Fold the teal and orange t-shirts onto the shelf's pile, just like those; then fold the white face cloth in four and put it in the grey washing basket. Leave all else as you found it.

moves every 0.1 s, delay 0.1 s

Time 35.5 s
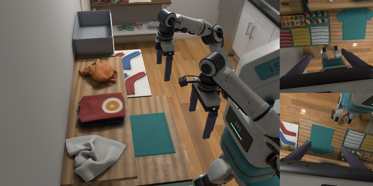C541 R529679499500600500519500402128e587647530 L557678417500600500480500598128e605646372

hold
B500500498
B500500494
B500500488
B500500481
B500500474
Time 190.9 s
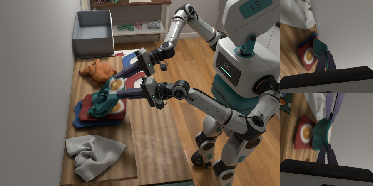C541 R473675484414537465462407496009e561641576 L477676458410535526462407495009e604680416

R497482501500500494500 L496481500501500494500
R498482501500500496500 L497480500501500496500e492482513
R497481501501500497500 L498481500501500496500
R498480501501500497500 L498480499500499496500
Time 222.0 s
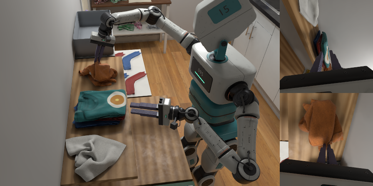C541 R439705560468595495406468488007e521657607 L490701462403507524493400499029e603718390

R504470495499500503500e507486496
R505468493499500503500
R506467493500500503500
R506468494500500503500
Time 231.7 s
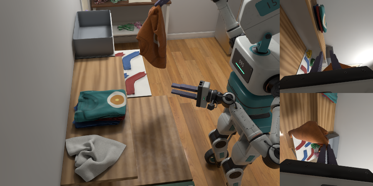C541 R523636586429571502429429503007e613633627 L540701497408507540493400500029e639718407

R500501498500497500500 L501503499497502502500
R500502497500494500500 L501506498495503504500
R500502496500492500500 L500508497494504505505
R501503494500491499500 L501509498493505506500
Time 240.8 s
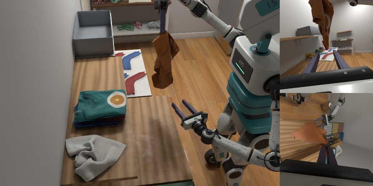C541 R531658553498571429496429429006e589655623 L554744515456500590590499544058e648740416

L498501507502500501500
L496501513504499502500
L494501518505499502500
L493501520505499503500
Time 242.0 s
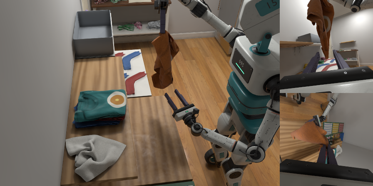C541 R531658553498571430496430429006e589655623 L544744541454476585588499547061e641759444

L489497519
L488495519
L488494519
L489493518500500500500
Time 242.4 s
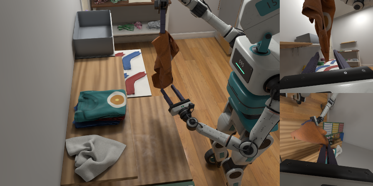C541 R531658553498571430496429429006e589655623 L540742548454476585588499547062e635759451

L491493517
L494494513
L495496507
L497499503
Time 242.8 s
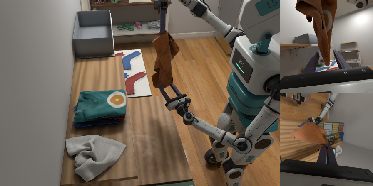C541 R531658553498571429496429429006e589655623 L537739554454475585588499547062e630758454

L499500501
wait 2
L500500500500500500460
L500500500500500500460
L500500500500500500460
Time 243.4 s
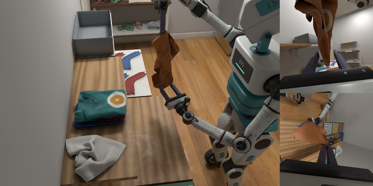C541 R531658553498571429496429429006e589655623 L536739554454476585588499547054e630758455

L501500500500500500460
L501500500500500500468
hold
hold
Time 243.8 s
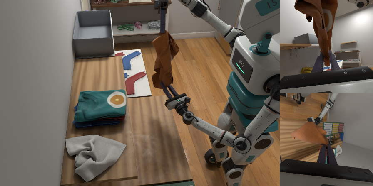C541 R531658553498571429496429429006e589655623 L537739555454476585588499547010e630758454

hold
hold
hold
hold
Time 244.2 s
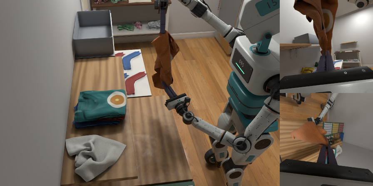C541 R531658553498571429496429429006e589655623 L537739554454476585588499547003e630758454

hold
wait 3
R500501500 L500498495498500499500
L501495489497501499500
R500501501499500500500 L503491482495502498500
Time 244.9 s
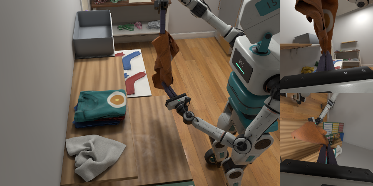C541 R531658553498571429496429429006e589655623 L537738552454478586588499547003e629756450

R500501501 L504488476492502496500
R500502502499500500500 L505486473491502495500
R501503502498500500500 L505484471491503496500
R501505502 L505483472490503496500
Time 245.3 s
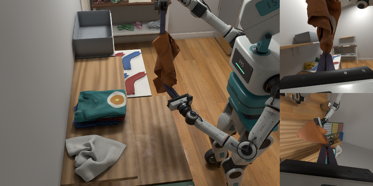C541 R531659554498569428496428431006e589656626 L539731539456494590590500544003e625741430

R500506502499499500500 L505482473490503495500
R500506501499499500500 L505481473490503495500
R501506501498500500500 L505480474490503495500
R501506501 L505480476490503496500e503461480
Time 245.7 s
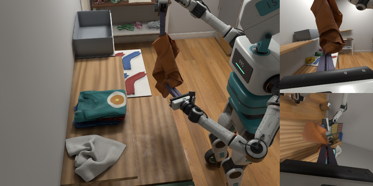C541 R531662554498568427497427432006e589659629 L541724528459509591591499541003e624719415

R501507501498501500500 L504480477490503496500e502464486
R501508499498502498500 L502478477491503496500e502466489
R501508499497502497500 L502477477491503496500
R501510499497503497500 L502477478490503496500
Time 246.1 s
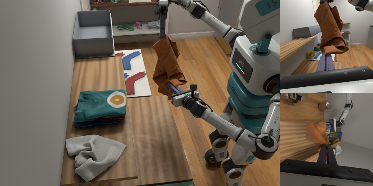C541 R531665554498565424494425435006e590662633 L542714517464525590593500537003e625704410

R501512500497504497500 L501475478490503496500
R501513500497503497500 L502474480490503497500
R501514500497503497500e505508512 L502474480490503497500
R502515500497503497500 L502473480490503496500
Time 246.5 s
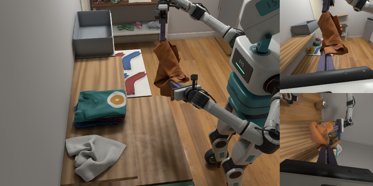C541 R532671554496562422486422439006e592667638 L543703508469540586594500534003e625692409

R502515500497503497500 L503472481491503496500
R501517500497503497500 L503472483491503497500
R501518500497503496500 L502471483490503497500
R502519498496504496500 L501470484491504497500
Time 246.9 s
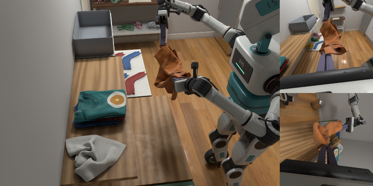C541 R532679553496559419479420443006e594672644 L544690499475554580596500529003e622681412

R502521496496504496500 L501470486492504497500
R503522492496504496500 L500469487492503498500
R504522487496505496500 L499469486492503499500
R504523484495505495500 L498469487492504499500
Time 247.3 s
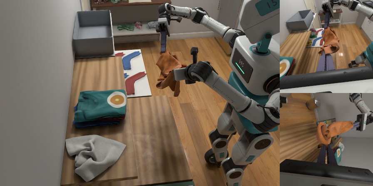C541 R534688550493554416471418450006e596678648 L544676492482565574597500524003e617670420

R503525481495505495500e503509505 L497469488493503498500
R503526479496504496500 L497471491493503498500
R504524480496504496500 L498474492493503499500
R504519485497503497500 L498479495495502499500
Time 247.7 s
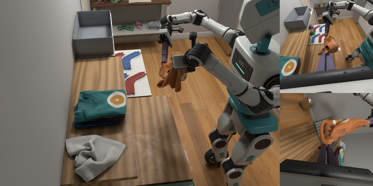C541 R535700541491548413462418458006e597682649 L543663488487573568598500519003e611658433

R502512490498502499503 L498486497497501500500
R500506495 L499494498
R500502498500500499523 L500498499
hold
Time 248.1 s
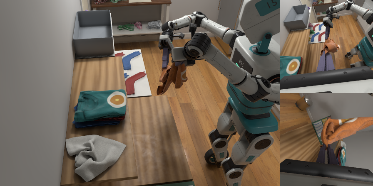C541 R535703538490547412460417460029e596684649 L543659487488574566598500518003e610654439

R501500500500500500500
hold
R500500501500500500520
hold
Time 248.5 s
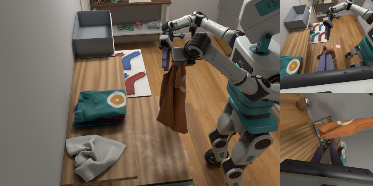C541 R536703538490547412460417460049e596684649 L543659487488574566598500518003e610654439

hold
hold
R500500500500500500508
hold
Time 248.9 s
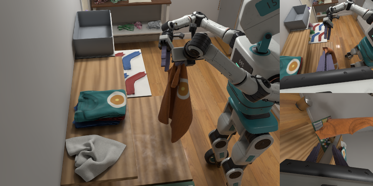C541 R536703538490547412460417460057e596684649 L543659487488574566598500518003e610654439

R500499500
R500497502500501498500
R501495505499503496500
R501491508498505493500
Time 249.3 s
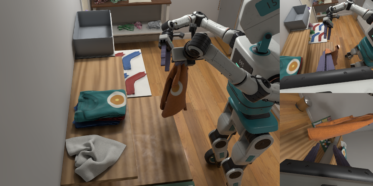C541 R536702539490547412456419462057e597683650 L543659487488574566598500518003e610654439

R501487510497507490500
R500486512496508488500
R501486513496508488500
R501488513497508487500
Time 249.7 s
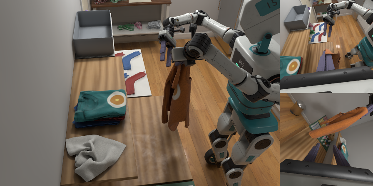C541 R536696544487544411439426472057e601682653 L543659487488574566598500518003e610654438

R501491512497508487500
R501494511496508487500
R502497510495507487500
R503499509495506487500
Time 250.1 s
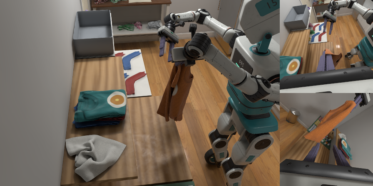C541 R536693549485541410423439485057e605682656 L543659487488574566598500518003e610654438

R503500509494506487500e508501506
R502500508494506487500e508502506
R502500508494506487500e509501506
R503501508494505486500e509502506
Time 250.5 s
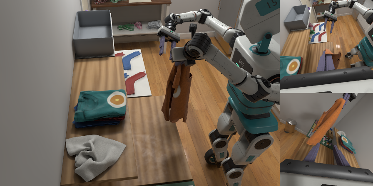C541 R537693553484536408411455498057e609683659 L543660487488574566598500518003e610654438

R504501508494505486500e507505505
R504503508495506486500
R504503508495506487500
R504505506494506487500
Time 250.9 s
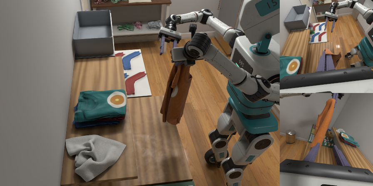C541 R539694557483531406403478510057e613685662 L543659487488574566598500518003e610654439

R503507505494506487500
R503507506494505488500
R503507504495504489500
R502506503497504491500
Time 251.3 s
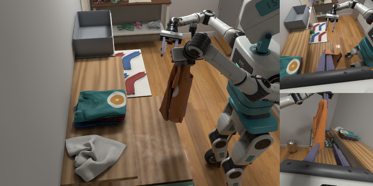C541 R540697559481526405402495519057e617688664 L543659487488574566598500518003e610654439

R502504502498502494500
R501502501 L500500500
hold
hold
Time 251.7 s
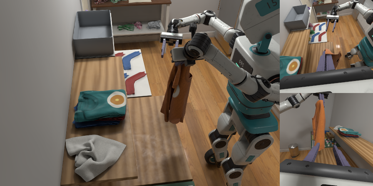C541 R541699560481525405402501520057e618688664 L543659487488574566598500518003e610654439

R500500500
hold
hold
hold
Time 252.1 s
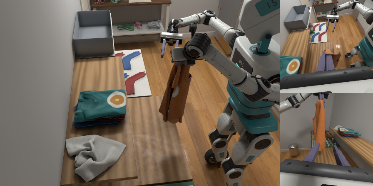C541 R541699560481526405402501520057e618688664 L543659487488574566598500518003e610654439

hold
hold
hold
hold
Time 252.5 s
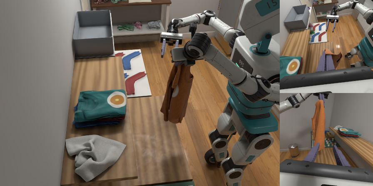C541 R541699560481526405402501520057e618688664 L543659487488574566598500518003e610654439

hold
hold
hold
hold
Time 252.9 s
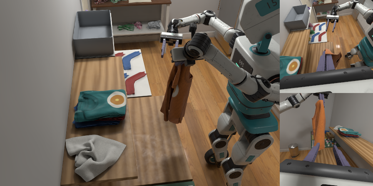C541 R541699560481526405402501520057e618688664 L543659487488574566598500518003e610654439

hold
hold
hold
hold
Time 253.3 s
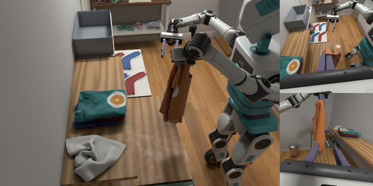C541 R541699560481526405402501520057e618688664 L543659487488574566598500518003e610654439

hold
hold
hold
hold
hold
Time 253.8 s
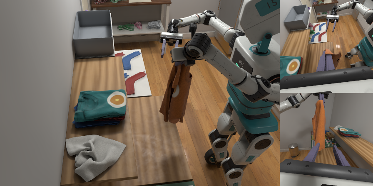C541 R541699560481526405402501520057e618688664 L543659487488574566598500518003e610654439

hold
hold
hold
hold
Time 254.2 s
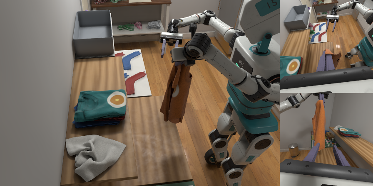C541 R541699560481526405402501520057e618688664 L543659487488574566598500518003e610654439

hold
hold
hold
hold
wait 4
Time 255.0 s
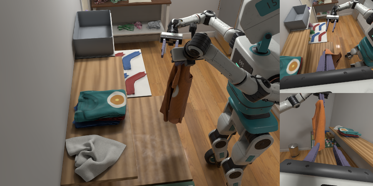C541 R541699560481526405402501520057e618688664 L543659487488574566598500518003e610654439

hold
hold
R504500496500501500500
R508500492
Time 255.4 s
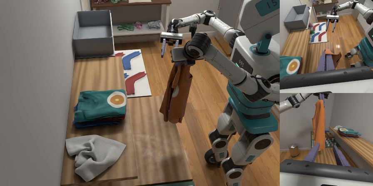C541 R542699559480526405402501521057e618688665 L543660487488574566598500518003e610654439

R514502486499501500500
R519503480499502500500
R521502475
R521501473499502500500
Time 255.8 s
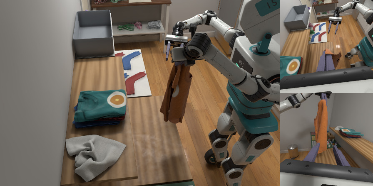C541 R549699551478525406403501523057e620688665 L543659487488574566598500518003e610654439

R520502472499502500500
R518502471499502500500
R516502471499502500500e489487493
R514502472500502500500e487484492
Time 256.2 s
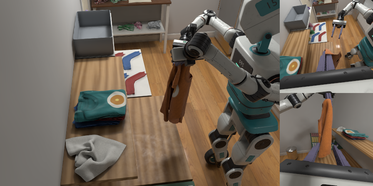C541 R557700538475523406404501526057e617685664 L543660487488574566598500518003e610654439

R513502471500502500500e484480489
R513502469499502500500e481468482
R511502469
R509502469499501500504e482443466
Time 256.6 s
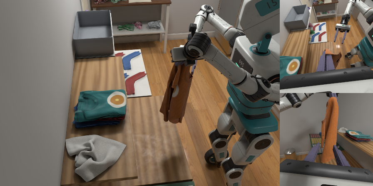C541 R562701524472523407404501529057e609671656 L543659487488574566598500518003e610654439

R507503469499503500500e483439456
R504503469499505500500e484448450
R502503469500507501500e484461449
R501503470500508501500e485472451
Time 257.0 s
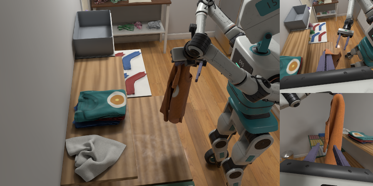C541 R565702510466521408406501535061e601649635 L543660487488574566598500518003e610654438

R500503472499507500500e485483455
R501503474499507500500e487489459
R500502480499505500500e492491467
R499501487500503500500e496493477
